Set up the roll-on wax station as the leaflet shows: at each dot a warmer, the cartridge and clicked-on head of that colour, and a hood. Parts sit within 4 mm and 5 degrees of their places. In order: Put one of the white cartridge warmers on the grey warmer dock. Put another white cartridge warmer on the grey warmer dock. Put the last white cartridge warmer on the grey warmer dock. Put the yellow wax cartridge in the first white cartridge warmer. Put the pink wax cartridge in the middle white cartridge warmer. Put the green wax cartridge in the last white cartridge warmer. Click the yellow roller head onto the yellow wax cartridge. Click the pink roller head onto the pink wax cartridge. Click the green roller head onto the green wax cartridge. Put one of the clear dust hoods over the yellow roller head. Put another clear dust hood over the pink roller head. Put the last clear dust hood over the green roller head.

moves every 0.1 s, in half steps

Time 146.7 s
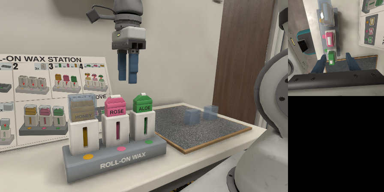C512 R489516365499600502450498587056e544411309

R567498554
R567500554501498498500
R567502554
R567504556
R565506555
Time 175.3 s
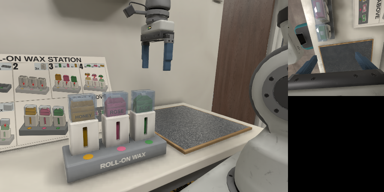C512 R507508382499600501451498587110e547411311

R539502579
R535502571
R530500559
R523500547
R518500531
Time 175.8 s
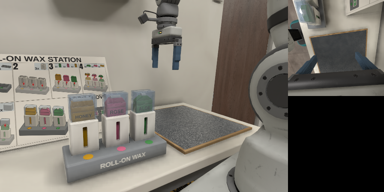C512 R517509402499600501451498587110e544412323

R511500518
R505498510
hold
R500500500
hold
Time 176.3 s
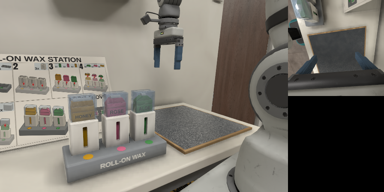C512 R519508405500600502451498587110e544413325

hold
hold
hold
hold
hold
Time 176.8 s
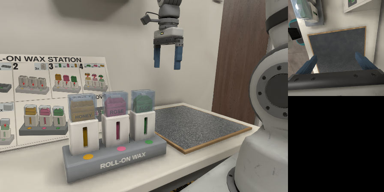C512 R519508405500600502451498587110e544413325

done
